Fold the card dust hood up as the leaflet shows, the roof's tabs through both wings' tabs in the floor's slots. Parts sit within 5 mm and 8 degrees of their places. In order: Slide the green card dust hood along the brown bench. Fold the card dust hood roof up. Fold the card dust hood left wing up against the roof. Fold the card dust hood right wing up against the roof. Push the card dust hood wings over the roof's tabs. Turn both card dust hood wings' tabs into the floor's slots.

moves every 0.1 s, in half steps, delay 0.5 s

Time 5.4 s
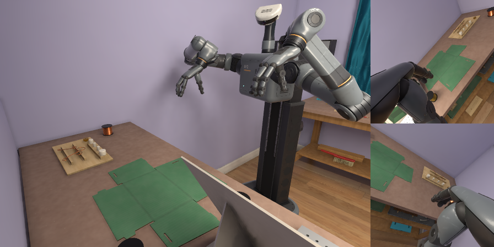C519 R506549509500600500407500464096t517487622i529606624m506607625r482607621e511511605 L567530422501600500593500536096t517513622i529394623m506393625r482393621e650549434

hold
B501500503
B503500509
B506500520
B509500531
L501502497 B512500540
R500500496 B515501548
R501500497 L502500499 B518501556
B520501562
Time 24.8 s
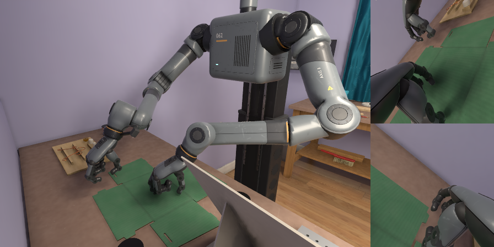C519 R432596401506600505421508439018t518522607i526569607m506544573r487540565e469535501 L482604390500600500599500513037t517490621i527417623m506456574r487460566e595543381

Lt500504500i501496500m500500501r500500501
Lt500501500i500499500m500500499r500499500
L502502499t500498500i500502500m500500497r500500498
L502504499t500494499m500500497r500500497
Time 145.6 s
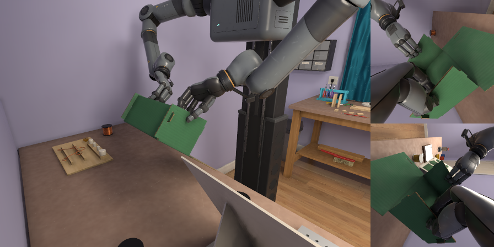C519 R468547442440563452563501423000t517541622i524554623m506555623r487554621e456459547 L500545398441564450564499423000t517461623i524448624m506448624r487448621e585453353

R512508496495500507500 L507510496496500509500
R509508495495502507500 L508508498495500507500
R507506496495500507500 L508506498496500506500
R505504497496500505500 L506506499498498505500
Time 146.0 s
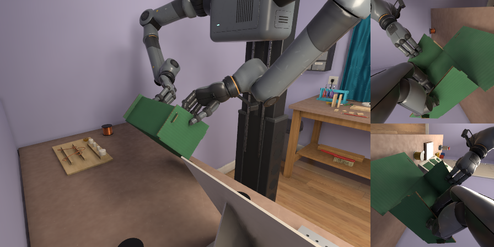C519 R470549442435556449563501422000t517541622i524554623m506555623r487554621e457465546 L502547398437556447564499423000t517461623i524448624m506448624r487448621e586457354

R502502499
Lt506467482i499514493m500507496r500507496
L500500500500500500500
hold
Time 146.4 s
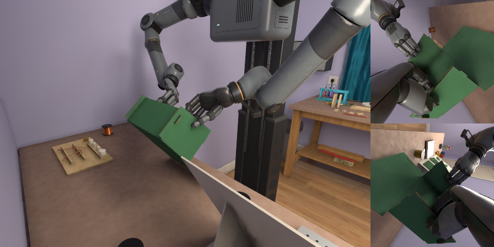C519 R472551441431549446562501422000t517541622i524554623m506555623r487554621e458469545 L504549397433549444563499423000t517461623i524448624m506448624r487448621e587460354

hold
R500506500 L500504500
R500510500498500501500 L500510500499500503500
R503516501 L501518502
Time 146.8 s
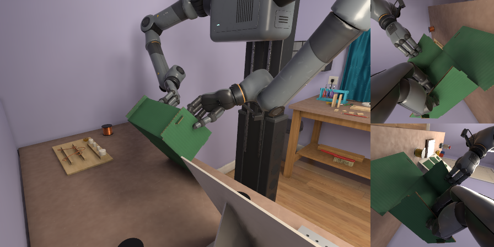C519 R473551441430547445562501422000t517541622i524554623m506555623r487555622e458471545 L505550397432547443564499423000t517461623i524448624m506447624r487448621e587461354

R504522503500500500500 L501524502501498502500
R503526501499500503500 L501526502
R503528501 L502528504500500500500t506467483r500506497
R501530502 L502530504500500500500
